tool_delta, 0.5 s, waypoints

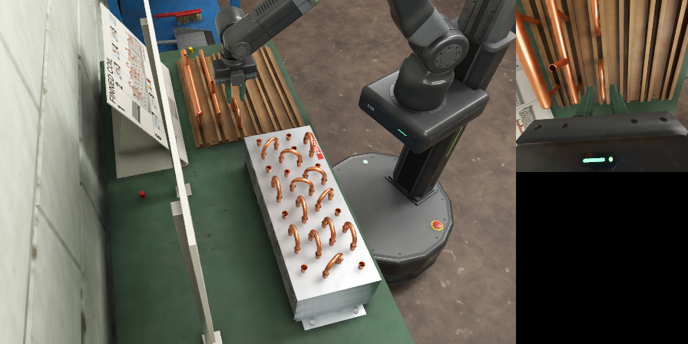R -56 838 938, 0 100 0, 97 0 25, 26. Base. Camera 926, 1 78 62, 100 -1 0

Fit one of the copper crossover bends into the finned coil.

R500501523500500500474 B500500500
